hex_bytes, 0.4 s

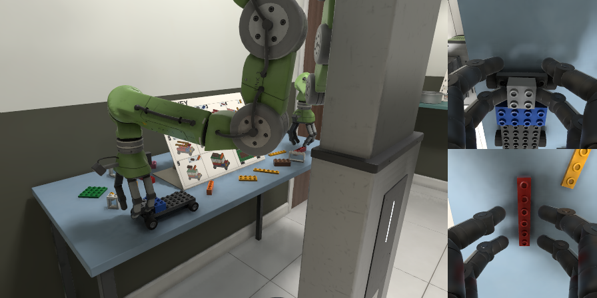R 342 362 1210, 0 100 0, -76 0 65, 32, tips 18 -24 147, 18 24 147, -18 24 146, -18 -24 147. L -219 360 635, -1 100 -1, -68 0 73, 38, tips 18 27 146, 18 -27 146, -18 -21 145, -18 20 144. Base. Camera 413, 0 31 95, 100 0 0

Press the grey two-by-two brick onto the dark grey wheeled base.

800800800800800800BF1800800800800800800800800800800800800800800800800800800B278008008008008008008007C583280084A834800800800
